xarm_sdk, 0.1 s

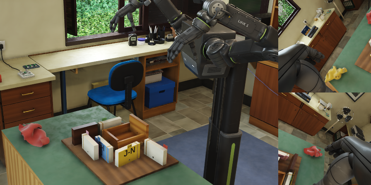R 463 27 1434, 0 0 -100, 100 0 0, 81, tips 13 -10 103, 18 89 104, 3 89 105, -11 90 102, -24 88 86. L 341 455 1429, 0 0 -100, -100 0 0, 81, tips 13 10 103, 18 -89 104, 3 -90 105, -11 -90 102, -24 -88 86. Base. Camera 823 1683 1835, -24 -89 -38, -97 25 3
right.set_servo_cartesian([463.5, 27.1, 1433.9, -179.9, 0.1, 90.0])
right.set_gripper_position(850)
right.move_thumb(12.5, -10.3, 103.3)
right.move_index(17.8, 89.0, 104.3)
right.move_middle(3.3, 89.5, 105.3)
right.move_ring(-10.6, 89.9, 102.2)
right.move_little(-23.7, 87.8, 85.8)
left.set_servo_cartesian([340.9, 455.5, 1428.8, 179.9, -0.1, -90.0])
left.set_gripper_position(850)
left.move_thumb(12.6, 10.4, 103.3)
left.move_index(17.7, -89.1, 104.2)
left.move_middle(3.4, -89.5, 105.2)
left.move_ring(-10.6, -90.1, 102.1)
left.move_little(-23.7, -87.9, 85.7)
base.move(0.0, 0.0, 0.0)

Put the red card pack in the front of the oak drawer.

right.set_servo_cartesian([461.5, 31.6, 1428.8, -179.8, -0.2, 90.5])
left.set_servo_cartesian([340.5, 456.9, 1428.4, 179.9, -0.1, -90.0])
base.move(0.0, -0.1, 0.0)
